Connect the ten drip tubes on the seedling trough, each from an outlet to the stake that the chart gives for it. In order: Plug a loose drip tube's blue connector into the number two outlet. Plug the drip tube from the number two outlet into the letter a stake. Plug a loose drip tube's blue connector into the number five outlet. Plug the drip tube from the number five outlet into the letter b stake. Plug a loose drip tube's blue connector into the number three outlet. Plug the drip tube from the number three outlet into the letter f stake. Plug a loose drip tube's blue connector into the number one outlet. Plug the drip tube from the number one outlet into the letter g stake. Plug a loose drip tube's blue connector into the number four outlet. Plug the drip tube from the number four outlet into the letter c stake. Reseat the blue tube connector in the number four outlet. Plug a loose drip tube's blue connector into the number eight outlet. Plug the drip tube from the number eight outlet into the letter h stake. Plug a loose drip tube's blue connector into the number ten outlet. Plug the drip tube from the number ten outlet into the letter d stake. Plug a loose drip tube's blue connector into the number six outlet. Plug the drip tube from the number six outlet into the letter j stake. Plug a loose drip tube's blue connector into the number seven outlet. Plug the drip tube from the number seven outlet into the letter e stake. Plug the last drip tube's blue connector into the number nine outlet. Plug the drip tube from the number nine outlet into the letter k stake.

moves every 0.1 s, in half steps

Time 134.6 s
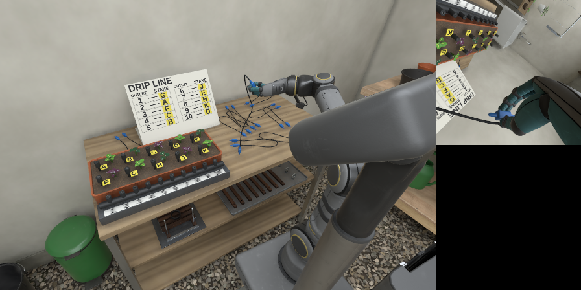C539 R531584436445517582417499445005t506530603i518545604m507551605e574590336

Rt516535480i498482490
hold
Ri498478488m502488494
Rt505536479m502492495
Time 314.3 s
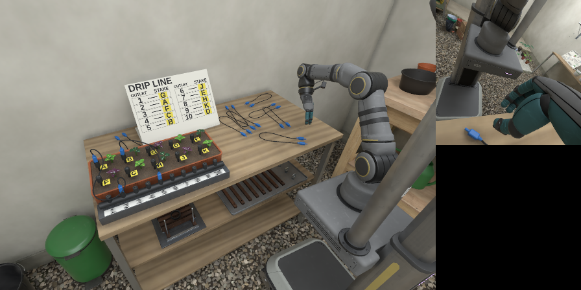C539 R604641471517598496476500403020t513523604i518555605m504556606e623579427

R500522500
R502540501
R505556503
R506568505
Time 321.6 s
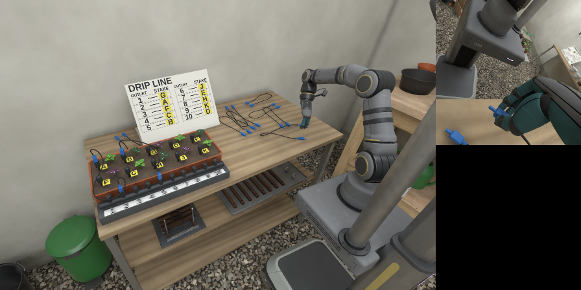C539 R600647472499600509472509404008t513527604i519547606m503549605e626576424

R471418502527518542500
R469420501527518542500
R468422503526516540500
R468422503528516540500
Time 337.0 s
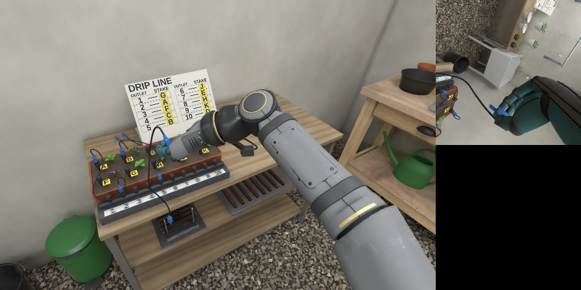C539 R474577346444546569428513432008t513528604i518548605m504548605e546566261

Re571536544
Re568540549
Re563544552
R499502502e557544552
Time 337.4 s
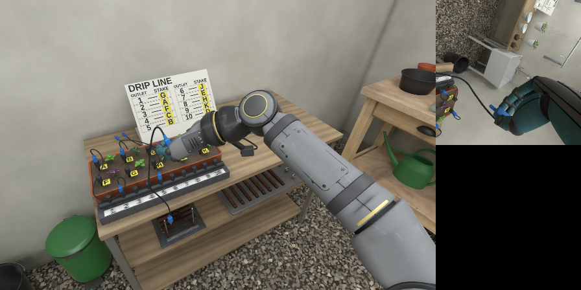C539 R474577346444546569428513432008t513528604i518548605m504548605e556571268

R499514502501502502500
R495532506504504505500
R494556508505506509500
R492578509508508512500
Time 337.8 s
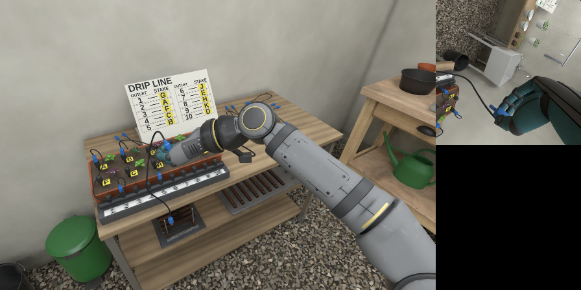C539 R473582347444543571426512434008t513528604i518548605m504548605e563576272

R492594509509510516500
R488606508509512518500
R484610511510512520500
R477610515509512518500
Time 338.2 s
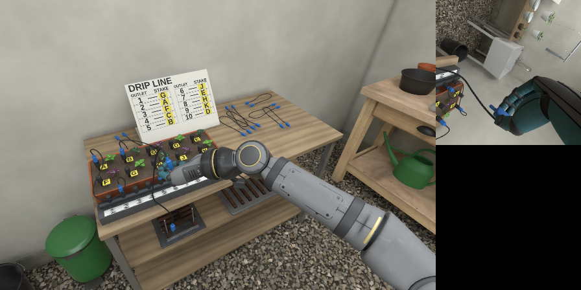C539 R471597348445534576421508439008t513528604i518548605m504548605e570582273

R465602523509510516500
R450594529508508514500
R438584537506508513500
R429580544505508511500
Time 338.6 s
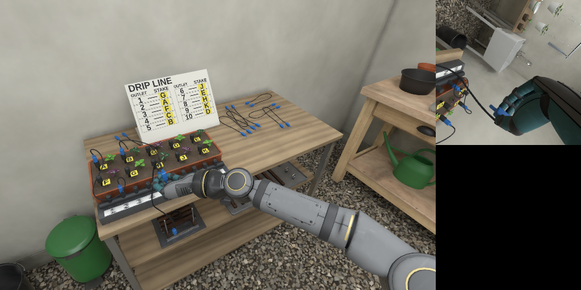C539 R464611353446526580418504443008t513528604i518548605m504548605e573590282

R426576547505508511500t502516494
R427574549505508511500
R424572547507506508500
R423570550505506509500
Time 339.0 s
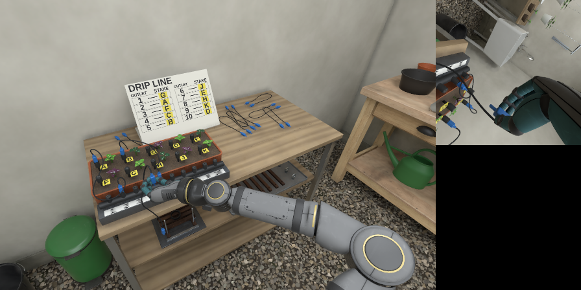C539 R453621360447521582416501446008t514528604i518548605m504548605e569598297

R418564555
R418558561
R417552566502502501500
R420550569
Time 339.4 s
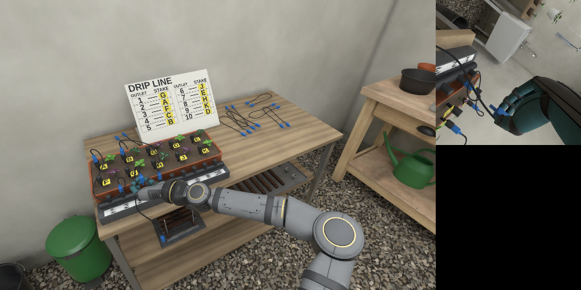C539 R441630369448519583415500447008t514528604i518548605m504548605e559607309

R423550571
R429554571
R439560562
R454566551
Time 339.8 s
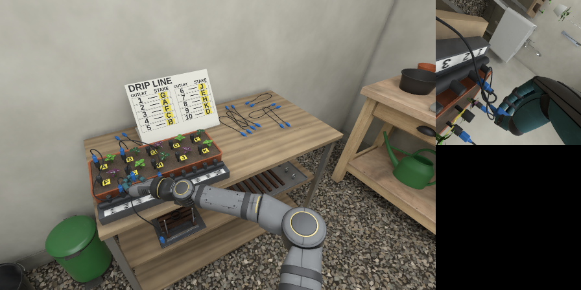C539 R430639379448518583415500447007t514528604i518548605m504548605e547616318

R471560536
R484548523499500498500
R493528512
R497514505
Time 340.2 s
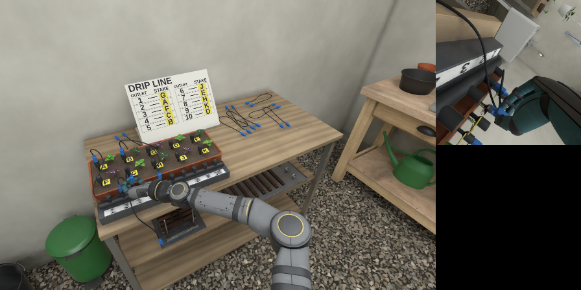C539 R427645383448519583415501447007t514528604i518548605m504548605e542623320

hold
hold
hold
hold
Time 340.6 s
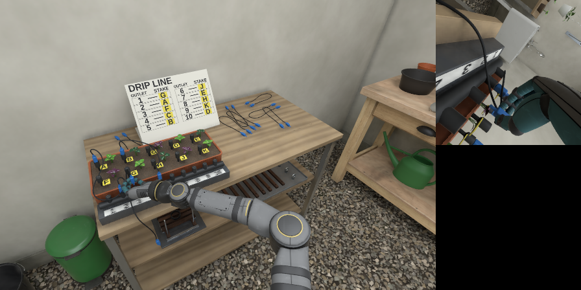C539 R427646383448519583415501447007t514528604i518548605m504548605e542623320

hold
hold
hold
hold
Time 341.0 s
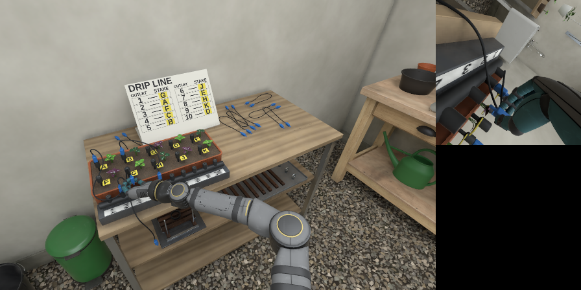C539 R427646383448519583415501447007t514528604i518548605m504548605e542623320

hold
hold
hold
hold
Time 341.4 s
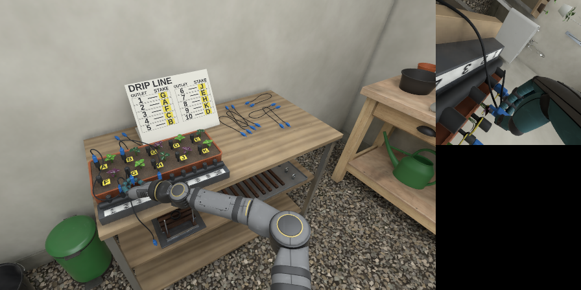C539 R427646383448519583415501447007t514528604i518548605m504548605e542623320

hold
hold
hold
hold
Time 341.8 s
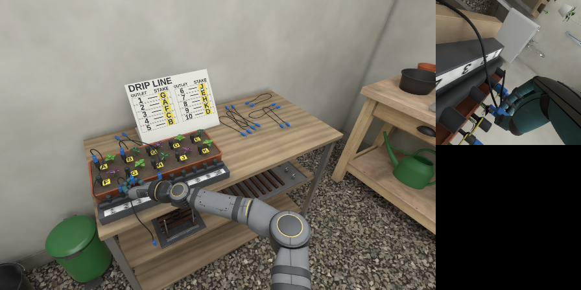C539 R427646383448519583415501447007t514528604i518548605m504548605e542623320

hold
hold
hold
hold
hold
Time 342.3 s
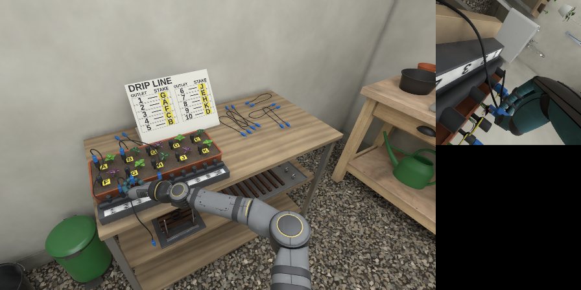C539 R427646383448519583415501447007t514528604i518548605m504548605e542623320

hold
hold
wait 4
R500494500
R500490500
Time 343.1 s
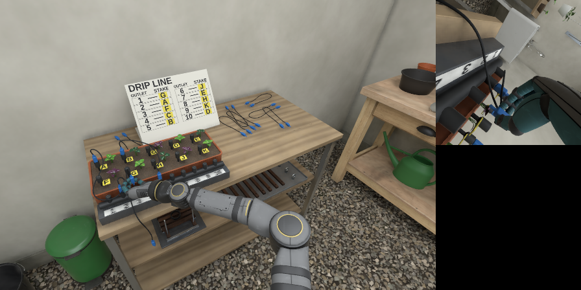C539 R427646383448519583415501447007t514528604i518548605m504548605e542623320

hold
R502494499502500499500
R502496499
hold
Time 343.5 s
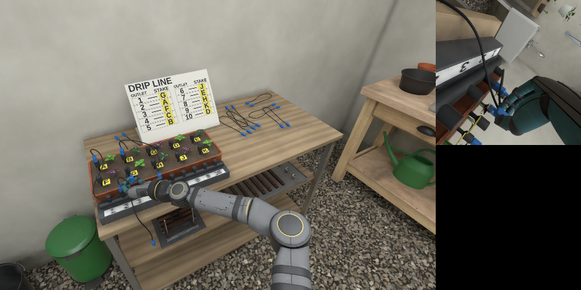C539 R427645383448519584415501447007t514528604i518548605m504548605e542622320

R500496500
hold
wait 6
R501498498
hold
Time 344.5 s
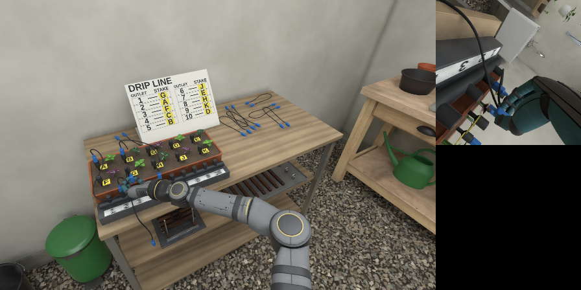C539 R427645383448518584415502447007t514528604i518548605m504548605e542622320

hold
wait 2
R501498502
Re498502501
Re499502498
